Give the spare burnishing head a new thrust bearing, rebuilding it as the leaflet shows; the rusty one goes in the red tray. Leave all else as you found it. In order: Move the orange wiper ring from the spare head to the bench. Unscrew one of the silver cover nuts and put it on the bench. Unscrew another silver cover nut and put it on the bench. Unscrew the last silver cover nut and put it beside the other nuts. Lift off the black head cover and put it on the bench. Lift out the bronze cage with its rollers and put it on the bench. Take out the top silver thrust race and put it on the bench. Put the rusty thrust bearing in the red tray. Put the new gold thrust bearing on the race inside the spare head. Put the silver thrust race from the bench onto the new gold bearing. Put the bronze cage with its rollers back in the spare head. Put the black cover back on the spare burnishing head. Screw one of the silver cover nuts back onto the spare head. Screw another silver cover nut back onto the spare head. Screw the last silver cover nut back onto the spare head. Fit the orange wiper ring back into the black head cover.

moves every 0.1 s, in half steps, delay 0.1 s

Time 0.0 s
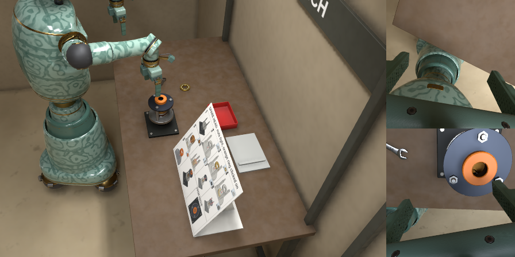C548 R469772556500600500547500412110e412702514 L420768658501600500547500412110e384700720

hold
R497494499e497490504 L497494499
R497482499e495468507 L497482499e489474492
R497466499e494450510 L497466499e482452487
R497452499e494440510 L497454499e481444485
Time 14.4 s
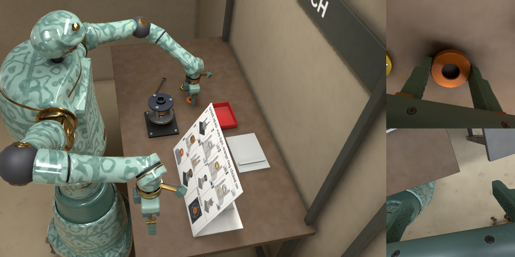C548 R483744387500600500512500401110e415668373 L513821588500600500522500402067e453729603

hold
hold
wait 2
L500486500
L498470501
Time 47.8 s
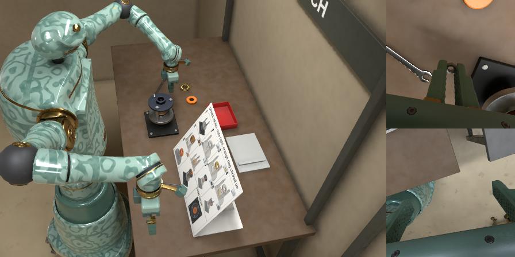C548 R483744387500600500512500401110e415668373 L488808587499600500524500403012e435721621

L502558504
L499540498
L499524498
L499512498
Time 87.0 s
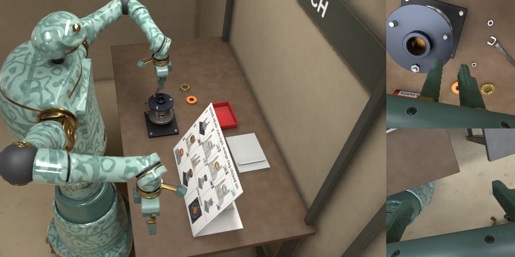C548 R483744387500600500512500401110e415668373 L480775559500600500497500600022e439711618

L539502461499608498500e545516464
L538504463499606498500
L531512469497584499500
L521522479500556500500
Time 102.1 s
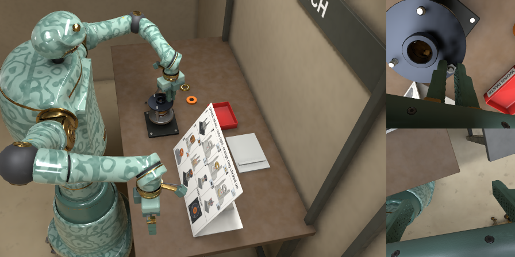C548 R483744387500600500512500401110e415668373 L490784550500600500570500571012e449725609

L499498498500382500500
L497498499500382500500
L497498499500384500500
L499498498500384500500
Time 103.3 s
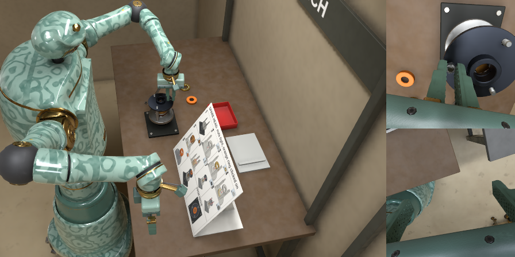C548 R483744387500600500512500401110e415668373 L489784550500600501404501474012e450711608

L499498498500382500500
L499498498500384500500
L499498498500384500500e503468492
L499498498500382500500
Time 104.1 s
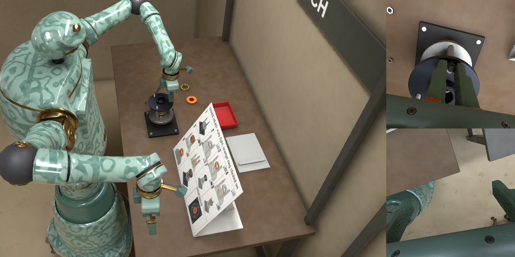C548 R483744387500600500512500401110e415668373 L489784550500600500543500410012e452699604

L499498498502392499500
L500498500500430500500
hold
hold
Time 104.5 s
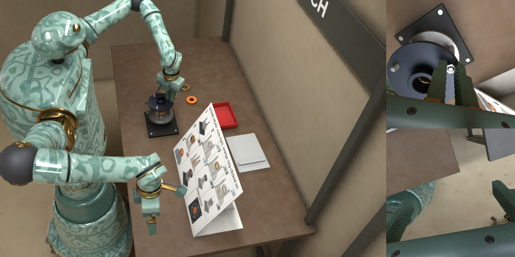C548 R483744387500600500512500401110e415668373 L489784550500600500588500453012e452695602

hold
L500498500500500500514
L500498500500500500508
hold
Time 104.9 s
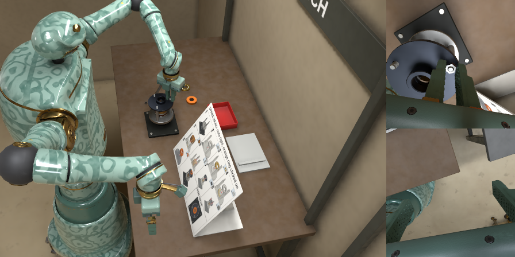C548 R483744387500600500512500401110e415668373 L490784550500600500588500453020e452695602

hold
L498500501500526500500
L498500501500572500500
L499500498500606500500
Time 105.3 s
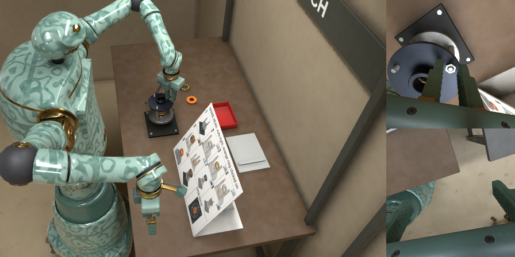C548 R483744387500600500512500401110e415668373 L490784550500600500574500433020e452697603

L499500498500616500500
L500500500498616501500
L498500501498616501500
L498500501500618500500
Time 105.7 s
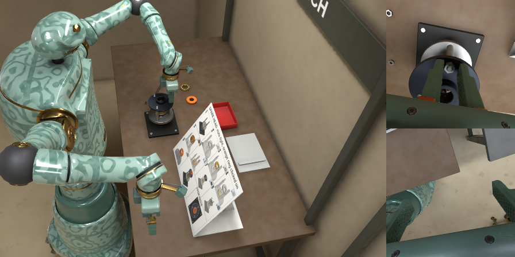C548 R483744387500600500512500401110e415668373 L489784550500600500497500400020e451704606

L500500500499618498500
L500500500500616500500
L498500501500616500500e499518503
L500500500500616500500
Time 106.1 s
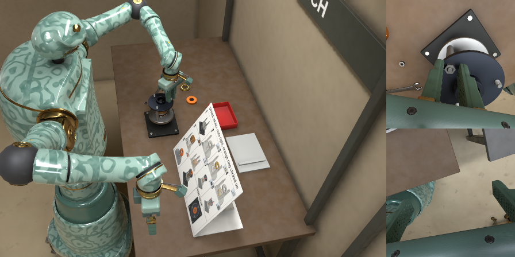C548 R483744387500600500512500401110e415668373 L489784550500600500421500438020e451709607

L500498500500616500500
L498500501500618500500
L500500500500618500500
L500500500500616500500
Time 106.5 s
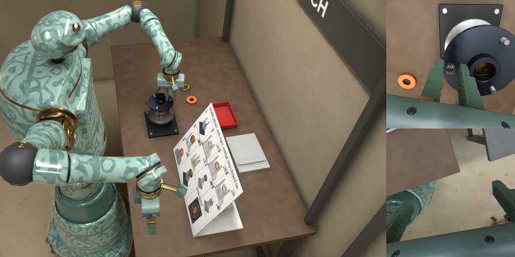C548 R483744387500600500512500401110e415668373 L490784550500600500402500521020e450714608

L500500500500616500500
L498500501497616499500
L498500501498616501500
L500500500500618500500
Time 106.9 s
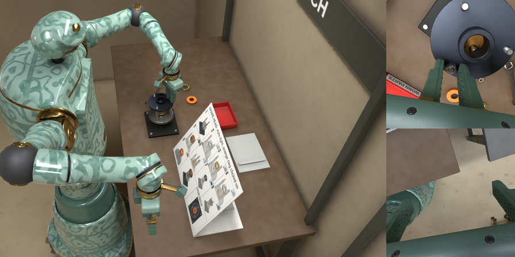C548 R483744387500600500512500401110e415668373 L489784550500600500453500588020e449719609

L499498498499618498500
L499498498499616498500
L498500501500616500500e496518502
L498500501500616500500
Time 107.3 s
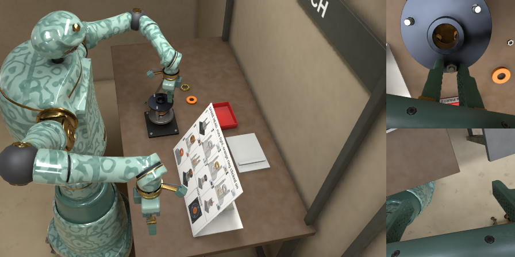C548 R483744387500600500512500401110e415668373 L489784550500600500538500593020e449724609

L500500500500618500500
L500500500500592500489
L500500500500544500500
hold
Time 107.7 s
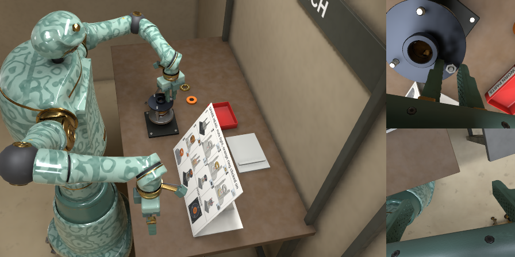C548 R483744387500600500512500401110e415668373 L490784550500600500585500552012e448727609

hold
L499500498500474500500
L499498498500428500497
L499498498500394500497
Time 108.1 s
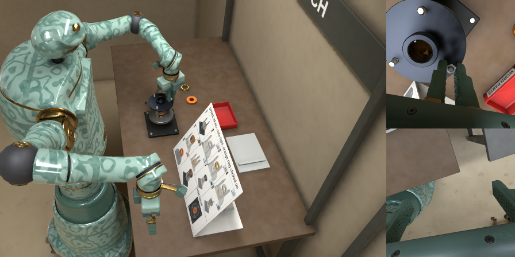C548 R483744387500600500512500401110e415668373 L490784550500600500571500571012e449726609

L497498499500382500505
L497498499500382500500
L497498499500384500500
L497500499500384500500
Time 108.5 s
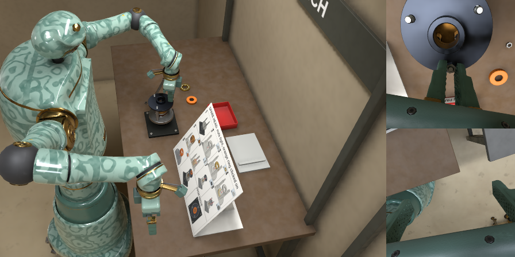C548 R483744387500600500512500401110e415668373 L490784550500600500491500600012e449721609

L499500498500384500500
L499500498500382500500
L499500498500382500500
L499500498500384500500e504470496
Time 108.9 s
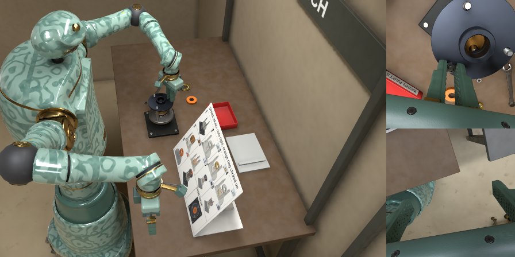C548 R483744387500600500512500401110e415668373 L490784550501600500417500556012e449717609

L498500496500384500500
L498500496500382500500
L498500496500382500500
L499500498500384500500
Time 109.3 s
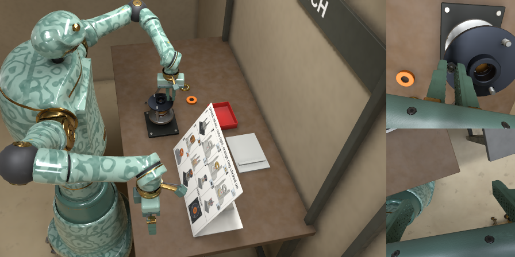C548 R483744387500600500512500401110e415668373 L489784550501600501404501473012e450711608

L499500498498384501500
L499500498498384501500
L499500498500382500500
L499500498500382500500
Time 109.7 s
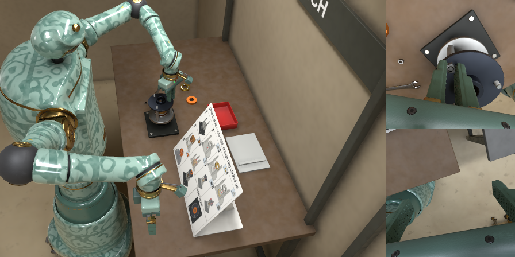C548 R483744387500600500512500401110e415668373 L489783550500600500459500409012e451706607

L501500497500384500500
L499498498500384500500
L499498498500384500500
L499498498500382500500
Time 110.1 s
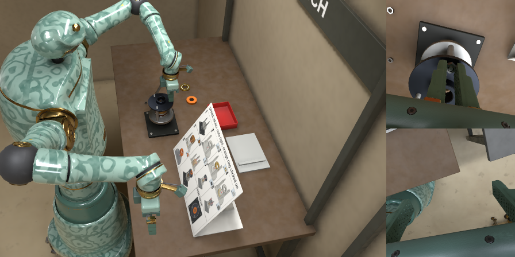C548 R483744387500600500512500401110e415668373 L489783550500600500543500410012e452700605

L500498500500382500500
L500498500500410500500
L500500500502456499500
hold
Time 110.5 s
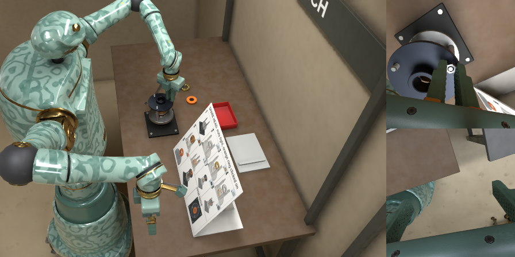C548 R483744387500600500512500401110e415668373 L489783550500600500588500453012e452696602

hold
hold
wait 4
L500502500500500500515
L500502500500500500508
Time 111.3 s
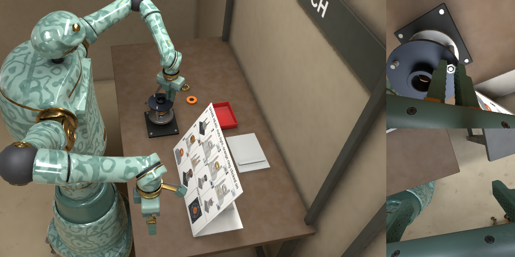C548 R483744387500600500512500401110e415668373 L489783550500600500588500453015e452696602

hold
hold
L498498501500526500500
L498498501498572501500
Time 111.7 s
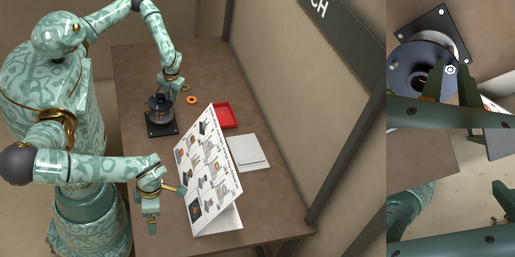C548 R483744387500600500512500401110e415668373 L490784550500600500587500451020e452697603

L500500500498606501500e498522510
L500500500500616500500
L500500500500616500500
L500500500500616500500
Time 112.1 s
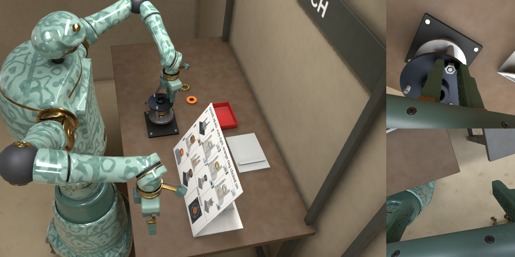C548 R483744387500600500512500401110e415668373 L489784550500600500529500404020e452702605

L500500500500616500500
L498500501500618500500
L498500501498618501500
L500500500498616501500
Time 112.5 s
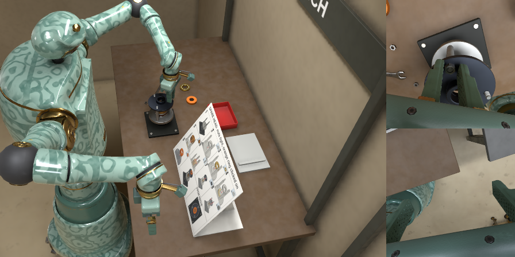C548 R483744387500600500512500401110e415668373 L489784550500600500445500416020e451708607

L500500500500616500500
L499498498499616498500
L499498498499616498500
L500500500500618500500e500516500
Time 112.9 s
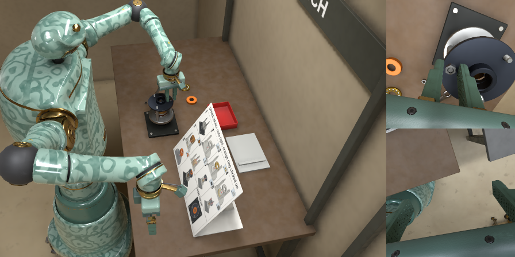C548 R483744387500600500512500401110e415668373 L490784550500600500401500488020e450713609

L498500501500618500500
L500500500500616500500
L498502501500616500500
L500500500500616500500
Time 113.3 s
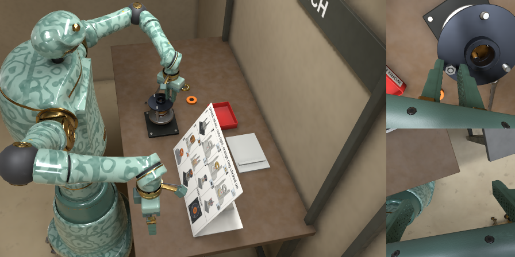C548 R483744387500600500512500401110e415668373 L490784550500600500427500568020e450718609

L500498500499616498500
L500498500499618498500
L498500501500618500500
L498500501500616500500
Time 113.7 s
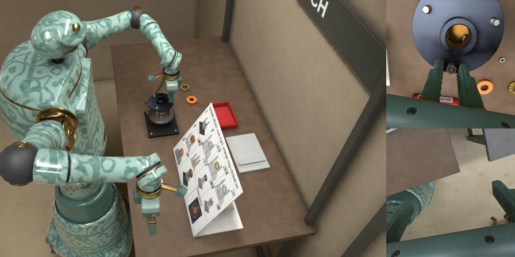C548 R483744387500600500512500401110e415668373 L490784550500600500506500600020e449723609

L500500500498616501500
L500500500500616500500
L500500500500590500489
L499500498500544500500
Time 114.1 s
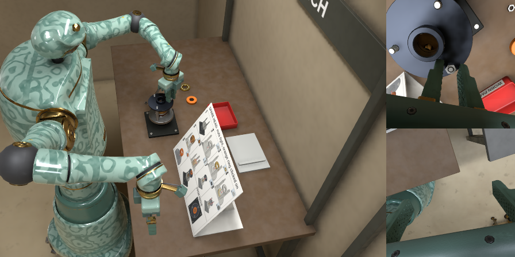C548 R483744387500600500512500401110e415668373 L489784550500600500579500562020e448727609

L499500498500512500500
hold
L499500498500474500500
L500500500500428500496
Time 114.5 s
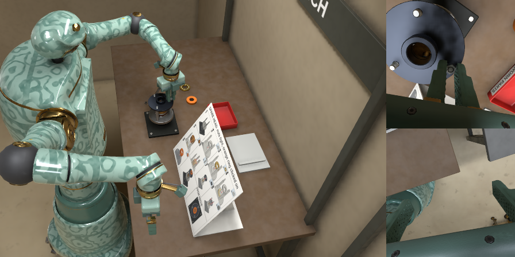C548 R483744387500600500512500401110e415668373 L490784550500600500584500554012e448727609

L500500500500396500500
L499500498500386500500
L499500498500386500500
L499500498500386500500
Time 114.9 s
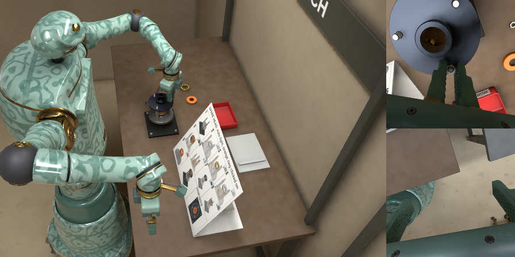C548 R483744387500600500512500401110e415668373 L490784550500600500524500597012e449723609

L499500498500386500500
L499500498500386500500e504472498
L499500498500386500500
L499500498500384500500
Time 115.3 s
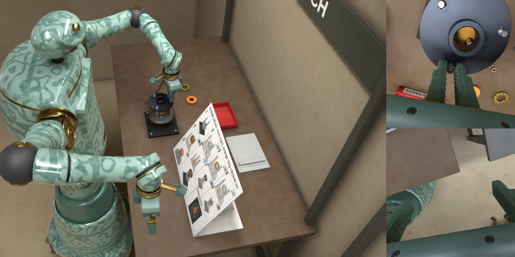C548 R483744387500600500512500401110e415668373 L490784550500600500443500582012e449717609

L499500498500384500500
L499500498501386502500
L499500498501386502500
L499500498500386500500
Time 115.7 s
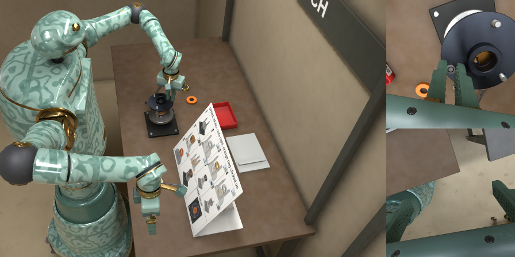C548 R483744387500600500512500401110e415668373 L490784550500600500401500510012e450713608

L499500498500386500500
L499500498500386500500
L499500498500386500500
L499500498500386500500
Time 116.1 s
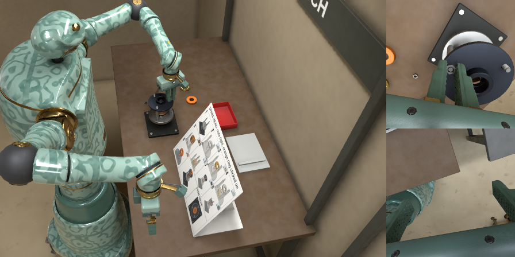C548 R483744387500600500512500401110e415668373 L489784550500600500427500432012e451708607

L499500498500384500500
L499500498500384500500e505470488
L499500498500386500500
L499500498500386500500
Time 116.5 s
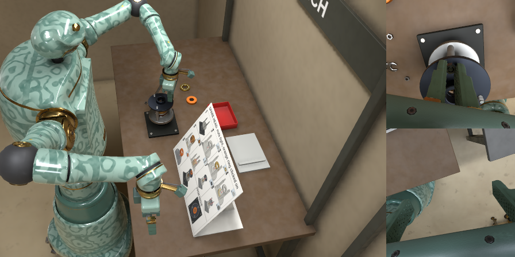C548 R483744387500600500512500401110e415668373 L489784550501600500504500400012e451702605

L499498498500404500500
L500496500500436500500
L500496500500466500500
hold
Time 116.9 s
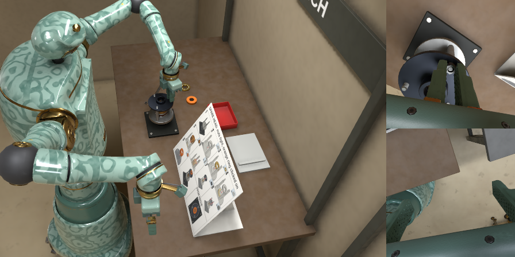C548 R483744387500600500512500401110e415668373 L489783550500600500560500420012e452698604

hold
hold
L500488500
L498476501
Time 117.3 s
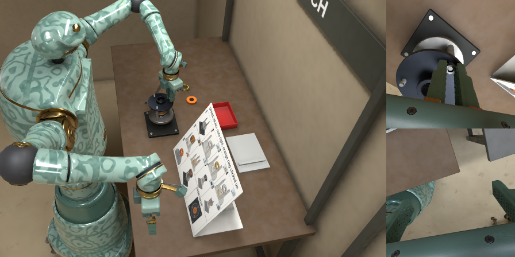C548 R483744387500600500512500401110e415668373 L489783550500600500562500422012e452698604

L498464505
L495460513500502500500
L489472537500508500500
L485488559500514500500
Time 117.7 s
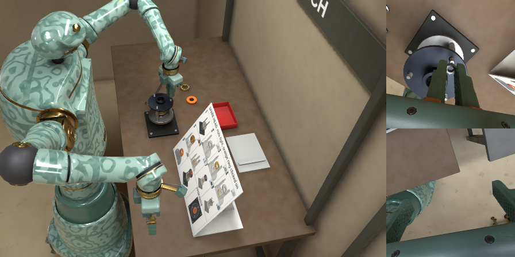C548 R483744387500600500512500401110e415668373 L489776552501600500561499421012e447695607

L479504580501520502500
L476518588501522502500
L479542580500524500500
L484566566500524500500
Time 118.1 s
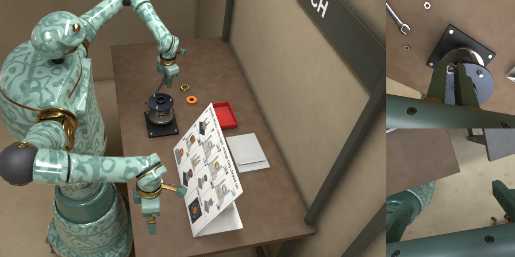C548 R483744387500600500512500401110e415668373 L485778569500600500549499413012e435701619

L486584554500524500500
L487590546502524499500
L488592544502524499500
L489592541499522498500e487558509
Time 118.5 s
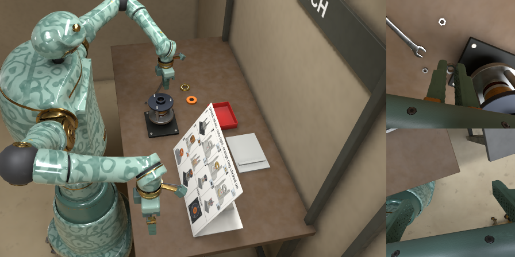C548 R483744387500600500512500401110e415668373 L482796580500600500532500405012e432712623

L493590530499516498500
L495584518501508497500
L498566505
L500544500
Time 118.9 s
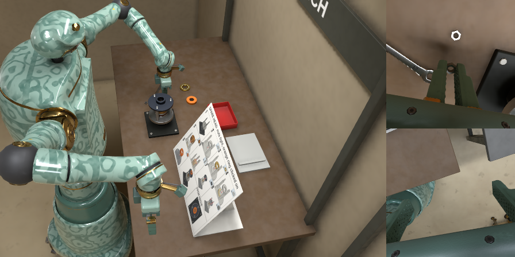C548 R483744387500600500512500401110e415668373 L480815586500600500522500402012e432722622

L501528497500500500500
L499520498
L500510500
L500502500
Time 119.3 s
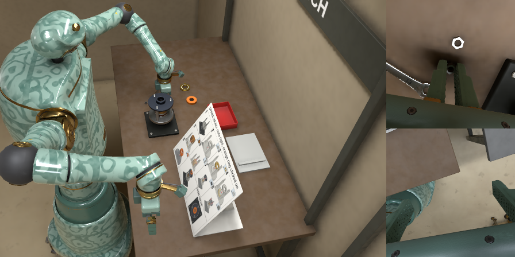C548 R483744387500600500512500401110e415668373 L480821586500600500522501402012e433724621

hold
hold
L500500500500500500514
L500500500500500500510
hold
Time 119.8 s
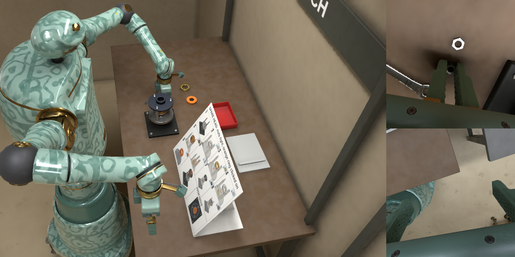C548 R483744387500600500512500401110e415668373 L480821586500600500522500402026e433724621

hold
hold
hold
L500488500
L499472498
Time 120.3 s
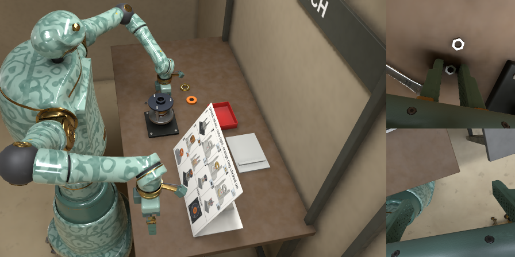C548 R483744387500600500512500401110e415668373 L480820586500600500522500402022e433724621

L499446498
L498424496
L498408487
L498400479500500500535e489454505
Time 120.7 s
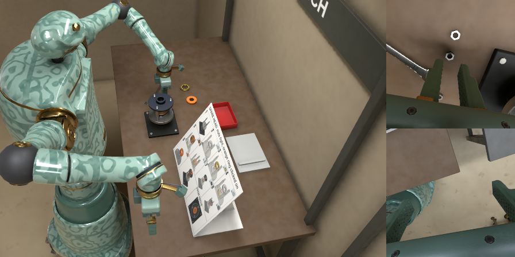C548 R483744387500600500512500401110e415668373 L480805585501600500522500402022e429717624

L500398473e493448504
L498398470e497454499
L497404462e504458496
L498414452
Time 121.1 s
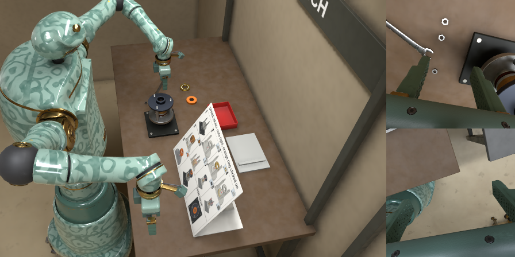C548 R483744387500600500512500401110e415668373 L480784578501600500522500402057e428707624

L496442433
L496468415
L497488403
L497498403
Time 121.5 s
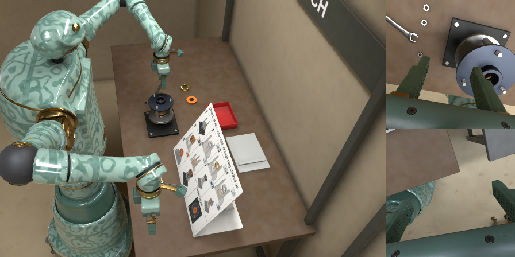C548 R483744387500600500512500401110e415668373 L479775561501600500522500402057e438700617

L496504419
L498510441
L497526468
L498538487
